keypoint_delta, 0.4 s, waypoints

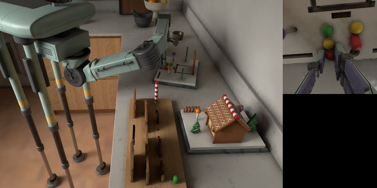R 128 633 1202, 3 100 0, -34 1 -94, 18. Base. Camera 682, 0 59 81, 100 0 0

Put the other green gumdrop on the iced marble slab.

R500500500506499514495500486 B500500500
